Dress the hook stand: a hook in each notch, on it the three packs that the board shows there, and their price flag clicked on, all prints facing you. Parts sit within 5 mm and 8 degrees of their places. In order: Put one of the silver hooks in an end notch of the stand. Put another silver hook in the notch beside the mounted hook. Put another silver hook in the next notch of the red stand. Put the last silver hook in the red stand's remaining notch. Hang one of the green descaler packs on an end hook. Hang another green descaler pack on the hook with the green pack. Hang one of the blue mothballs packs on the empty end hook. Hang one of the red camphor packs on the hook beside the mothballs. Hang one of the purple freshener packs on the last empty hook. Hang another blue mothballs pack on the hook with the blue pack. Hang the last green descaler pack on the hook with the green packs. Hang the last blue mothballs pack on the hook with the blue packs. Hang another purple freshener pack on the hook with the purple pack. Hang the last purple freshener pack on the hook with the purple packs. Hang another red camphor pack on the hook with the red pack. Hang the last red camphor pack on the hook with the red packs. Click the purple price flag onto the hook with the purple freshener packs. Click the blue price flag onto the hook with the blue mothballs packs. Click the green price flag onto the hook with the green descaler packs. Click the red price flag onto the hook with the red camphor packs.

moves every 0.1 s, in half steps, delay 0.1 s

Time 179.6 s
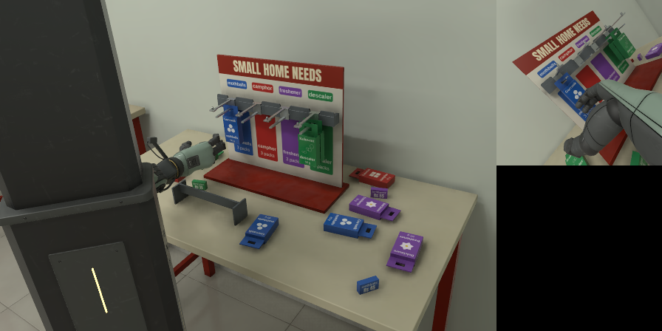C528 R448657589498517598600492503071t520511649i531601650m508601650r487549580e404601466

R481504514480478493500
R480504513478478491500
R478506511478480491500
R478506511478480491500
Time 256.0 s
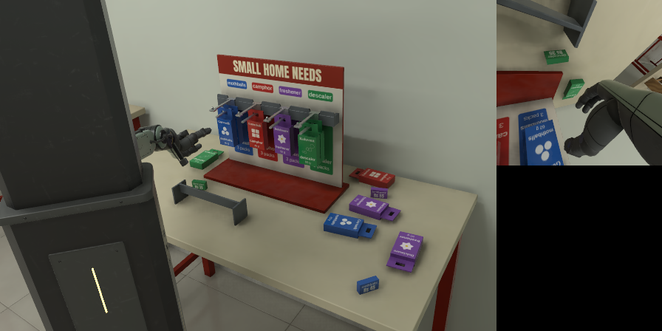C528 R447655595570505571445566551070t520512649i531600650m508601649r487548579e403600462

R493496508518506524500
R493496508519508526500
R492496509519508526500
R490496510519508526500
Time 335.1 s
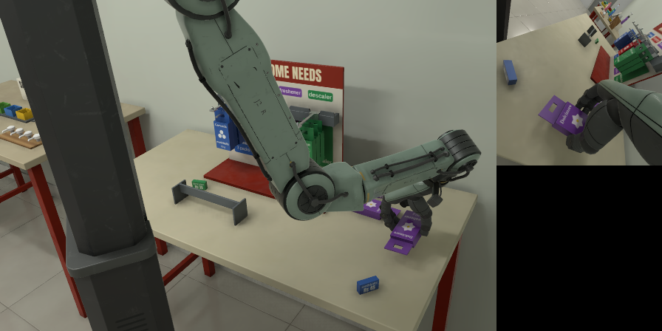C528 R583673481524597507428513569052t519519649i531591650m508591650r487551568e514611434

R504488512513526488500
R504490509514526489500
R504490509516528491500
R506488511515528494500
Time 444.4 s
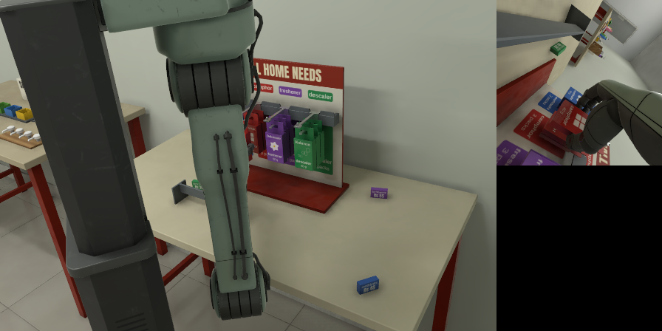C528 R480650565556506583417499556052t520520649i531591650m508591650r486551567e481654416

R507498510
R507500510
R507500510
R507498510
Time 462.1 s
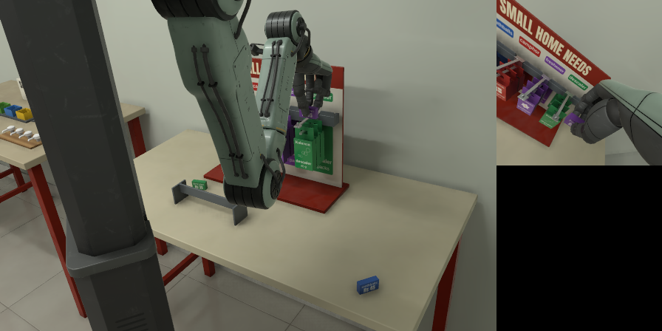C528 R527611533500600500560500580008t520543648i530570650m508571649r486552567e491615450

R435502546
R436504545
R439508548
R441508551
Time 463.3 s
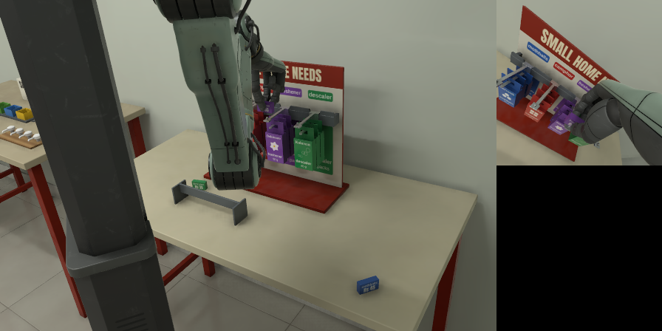C528 R502614553499600500561501579008t520543648i530570650m508571649r486552567e483612461

hold
hold
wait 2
R500504500
R501508502
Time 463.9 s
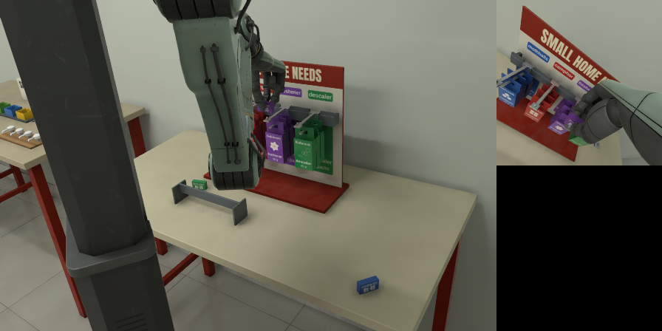C528 R502614553499600500561501579008t520543648i530570650m508571649r486552567e483612461

R503510500
R502512499
R500512500
R500508500
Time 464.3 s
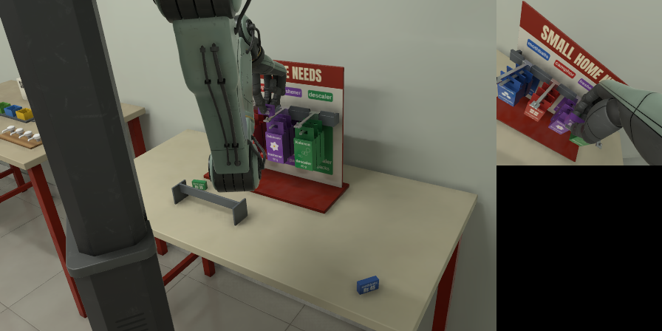C528 R502616553499600499561501579008t520543648i530570650m508571649r486552567e483612460

R500506500
R500504500
R500504500
R501504502
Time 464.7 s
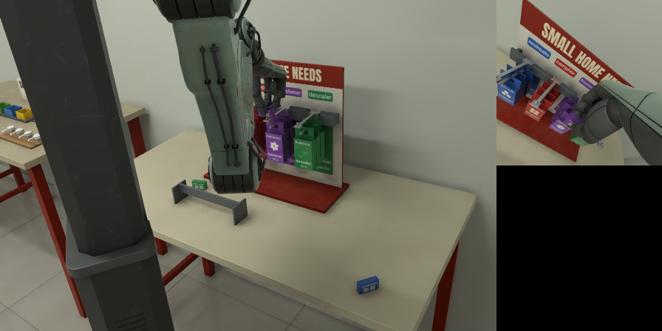C528 R502618553499600500561501579008t520543648i530570650m508571649r486552567e483613459

R501506502
R500506500
R500506500
R500504500
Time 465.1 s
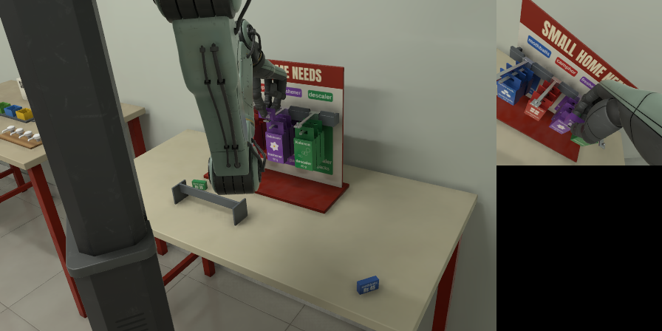C528 R502619553499600500561501579008t520543648i530570650m508571649r486552567e483613458

R500504500
R500504500t503521493
R500504500
R500504500
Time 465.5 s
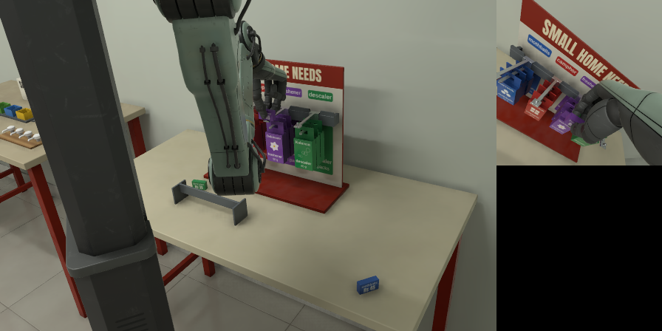C528 R502620554499600500561501579008t520543648i530570650m508571649r486552567e483613458

hold
hold
R500502500
hold
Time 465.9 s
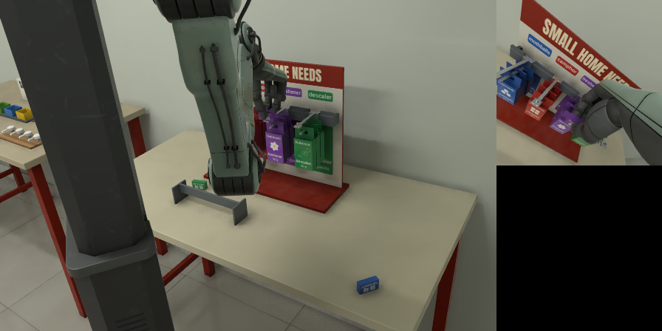C528 R502620553499600500561501579008t519543649i530569650m508570649r486552567e483613458

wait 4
R500500500
R500498500
R500496497
hold
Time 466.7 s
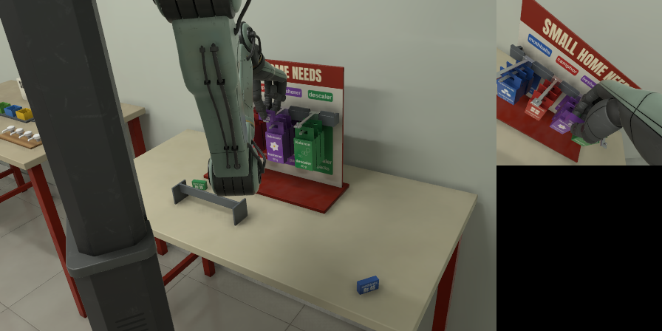C528 R502620553499600500561501579008t519542649i530569650m508570649r486552567e483613457

hold
R499498498
hold
hold
hold
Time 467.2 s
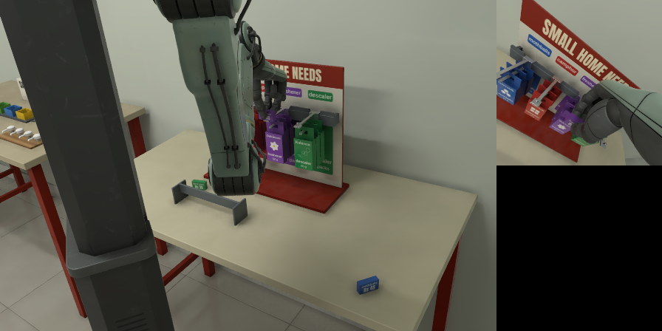C528 R502620553499600500561501579008t520543649i530570650m508570649r486552567e483613457

Rt501511497i499494498m500495498
R499502498t500501500i500499500m500499500
Rt500499500i500501500m500501500
hold
R502500499t500500499i500501500m500501500
Rt500499500
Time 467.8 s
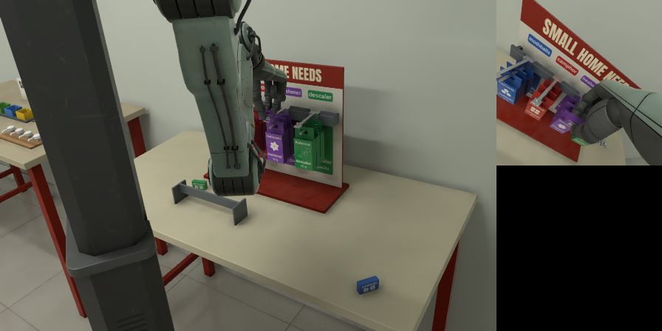C528 R502620553499600500561501579013t519541649i530572650m508573650r486552567e483613457

R500500500t500495500i500505500m500505500r500500501
Rt500490500i500508500m500509500r500498505
Ri500508500m500509500r500498506
Rm500504500r500499506
Rr500499506
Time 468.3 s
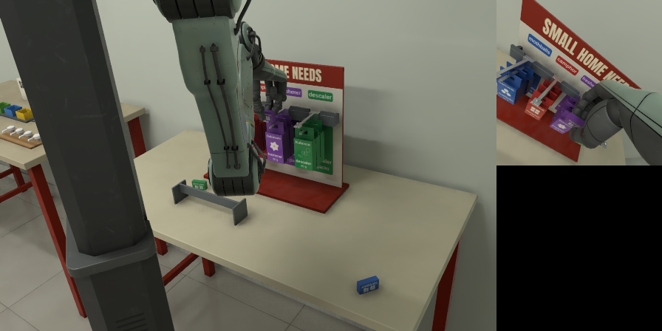C528 R502620553499600500561501579029t519532649i530579650m508581650r487550571e483613457

Rr500499506
Rr500499504
Rr500499502
hold
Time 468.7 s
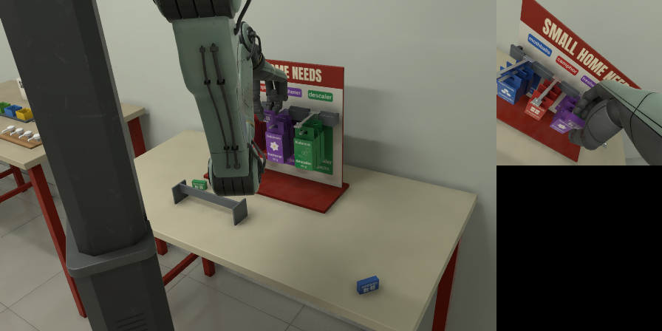C528 R502620553499600500561501579032t519530649i530581650m508582650r487549579e483613457

R500496500t500499500i500502500m500502500r500500501
R500480497t500496500i500505500m500504500
R504464495500498500500
R515458484499492498500
R530464470496484495500
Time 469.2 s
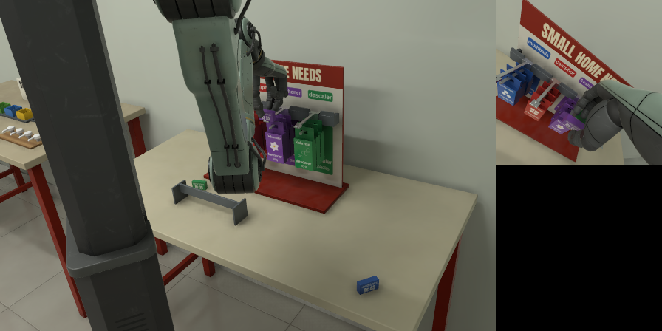C528 R503616553499600500560501580039t519527649i530585650m508585650r487549580e483612459

R541478454497478492500
R545490446496474491500
R549500441493474490500
R549508439490472490500
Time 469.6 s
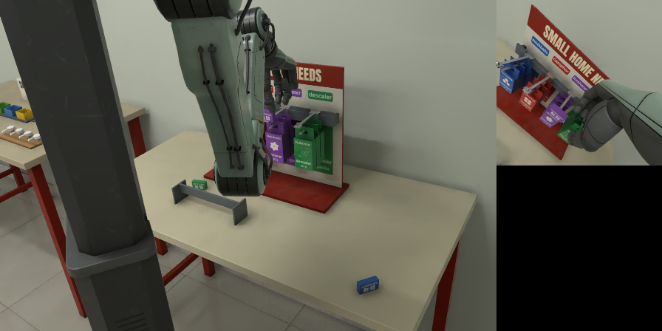C528 R511611543505600498547500588040t519526649i530586650m508586650r487549580e487614456

R548516437487472490500
R547520435487474490500
R544526435488476491500
R544530435488478494500
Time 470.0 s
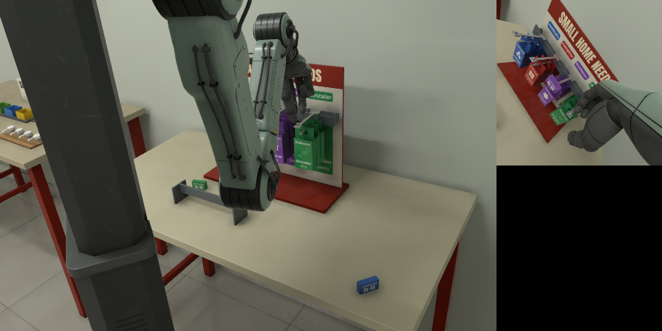C528 R522614529514599492527504596040t519526649i530586650m508586650r487549580e489616446

R541538434486480495500
R540546433486480498500
R538548434486482501500
R537548435484484502500
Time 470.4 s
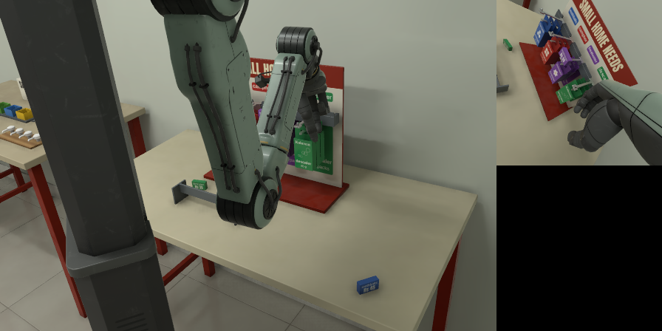C528 R531622514519597486511513599040t519526649i530586650m508586650r487549580e489618436

R536550438485486504500
R535552439488486504500
R532554439489484506500
R528556437490484507500
